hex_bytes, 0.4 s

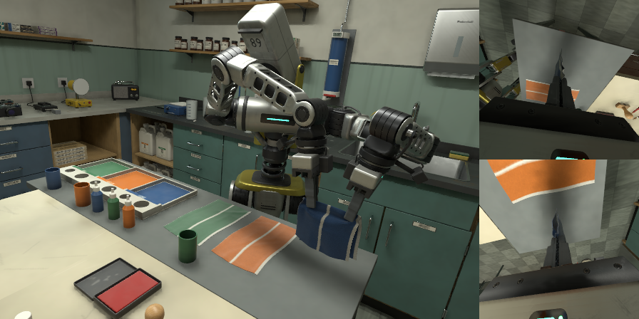R 193 303 643, 14 98 -10, 57 0 82, 2. L 267 303 590, -14 98 10, -57 0 -82, 2. Base. Camera 466, 2 31 95, 100 -7 0

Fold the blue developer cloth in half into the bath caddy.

800800800800800800FFF800800800800800800FFF800800800
